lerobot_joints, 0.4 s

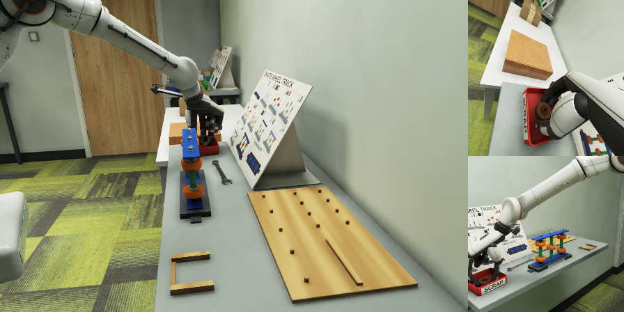R joints -15 34 87 22 34 -58, 727 258 825, -2 -1 -100, 76 65 -2, 46, tips 21 32 177, 33 100 178, 9 99 178, -14 60 80, -31 59 72. Torso joints 406. Base. Camera 313 -785 1192, 43 83 -35, 88 -47 -2
{"j1.pos": -15.0, "j2.pos": 34.2, "j3.pos": 86.7, "j4.pos": 22.3, "j5.pos": 34.5, "j6.pos": -57.5, "grip.pos": 34, "thumb_x.pos": 21.1, "thumb_y.pos": 32.2, "thumb_z.pos": 176.8, "index_x.pos": 33.4, "index_y.pos": 99.8, "index_z.pos": 177.6, "middle_x.pos": 9.2, "middle_y.pos": 99.4, "middle_z.pos": 177.6, "ring_x.pos": -14.1, "ring_y.pos": 59.6, "ring_z.pos": 79.7, "little_x.pos": -31.3, "little_y.pos": 59.5, "little_z.pos": 72.1, "t1.pos": 405.7, "forward.pos": 0.0, "left.pos": 0.0, "turn_left.pos": 0.0}

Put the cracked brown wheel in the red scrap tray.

{"j1.pos": -15.1, "j2.pos": 32.3, "j3.pos": 85.3, "j4.pos": 18.5, "j5.pos": 37.7, "j6.pos": -55.1, "grip.pos": 34, "thumb_x.pos": 21.2, "thumb_y.pos": 32.0, "thumb_z.pos": 176.9, "index_x.pos": 32.9, "index_y.pos": 99.7, "index_z.pos": 177.7, "middle_x.pos": 9.2, "middle_y.pos": 101.4, "middle_z.pos": 177.9, "ring_x.pos": -14.1, "ring_y.pos": 59.6, "ring_z.pos": 84.7, "little_x.pos": -31.3, "little_y.pos": 58.5, "little_z.pos": 74.1, "t1.pos": 405.7, "forward.pos": 0.0, "left.pos": 0.1, "turn_left.pos": 0.0}
